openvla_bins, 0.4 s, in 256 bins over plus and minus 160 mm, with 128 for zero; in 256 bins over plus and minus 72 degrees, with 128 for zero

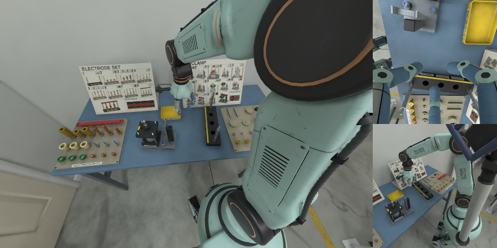R -20 -78 591, 0 58 81, 39 -75 54, 42, tips 0 -29 147, 25 14 146, -25 14 146. Base. Head -24 54. Camera 1520, 0 -58 -81

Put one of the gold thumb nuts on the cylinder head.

196 114 140 128 122 120 76 128 128 128 128 128 128 128 128 128 128 128 128 128 128
